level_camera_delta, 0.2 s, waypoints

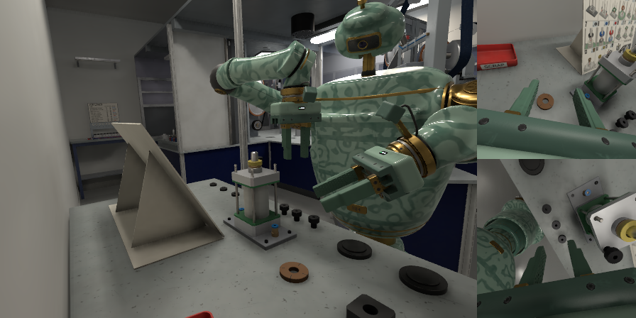R 134 102 603, -1 100 -1, -94 -1 -34, 36. L 135 139 393, -89 44 10, 12 0 99, 57. Base. Camera 1125, -1 18 98, 100 5 0

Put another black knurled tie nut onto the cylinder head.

R500522500500446500500 L500500500 B500500500
